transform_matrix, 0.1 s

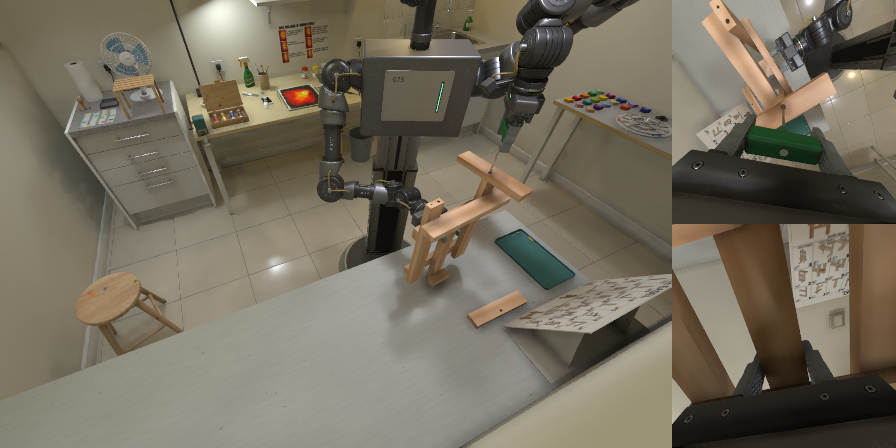R 481 116 251, 83 56 1, -56 83 0, 48. L 422 185 558, -1 -1 -100, -98 20 1, 75. Base. Camera 1135 -186 975, -69 -6 -73, -7 100 -2
right matrix: 0.011 -0.559 0.829 0.481 0.008 0.829 0.559 0.116 -1.000 0.001 0.014 0.251; gripper: 0.048
left matrix: -0.203 -0.979 -0.011 0.422 -0.979 0.203 -0.005 0.185 0.007 0.010 -1.000 0.558; gripper: 0.075
base: 0.000 0.000 0.000

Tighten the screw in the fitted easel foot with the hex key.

right matrix: 0.003 -0.559 0.829 0.480 0.000 0.829 0.559 0.115 -1.000 -0.002 0.003 0.246; gripper: 0.038
left matrix: 0.297 -0.955 -0.008 0.423 -0.955 -0.297 -0.010 0.184 0.007 0.010 -1.000 0.558; gripper: 0.065
